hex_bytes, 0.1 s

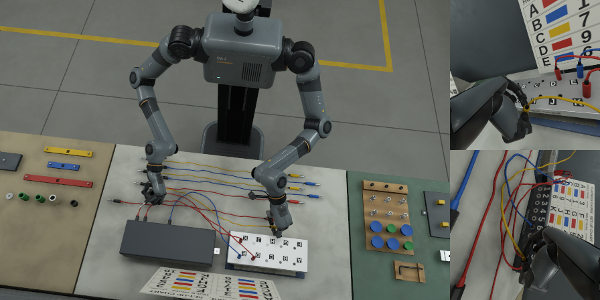R -278 1333 414, -61 63 -49, 66 6 -75, 1, tips 15 33 107, 25 56 109, 6 45 63, -14 43 56. L 217 1280 294, -11 98 -14, -49 7 87, 2, tips 17 -33 107, 25 -57 109, 6 -45 64, -14 -42 57. Base. Camera 1394, 2 90 44, 100 -3 0

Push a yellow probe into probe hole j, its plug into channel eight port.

80484F7F47587F5702FFF8008008008008008008008008008008008008BE7ED7EB7AE92A79DFFF7FE7F27F97F980E7F3800800800800800800800800800
